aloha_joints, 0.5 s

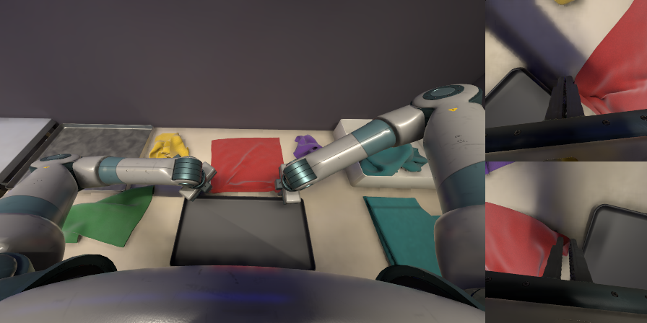R joints 84 31 -125 134 -137 74 21, 433 -144 22, 26 0 -97, -96 -9 -26, 12. L joints 53 41 -87 134 40 -94 145, 433 157 21, 26 0 -97, 79 -58 21, 3. Torso joints 763. Base. Camera 127 3 677, 57 2 -82, 3 -100 0
[0.918, 0.716, -1.521, 2.343, 0.689, -1.634, 2.535, 0.02, 1.463, 0.542, -2.187, 2.334, -2.392, 1.284, 0.360, 0.09, 0.763, 0.000, 0.000, 0.000]

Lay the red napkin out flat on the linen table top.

[0.917, 0.716, -1.521, 2.340, 0.691, -1.631, 2.532, 0.14, 1.461, 0.543, -2.188, 2.338, -2.402, 1.290, 0.365, 0.21, 0.763, 0.000, 0.000, 0.000]
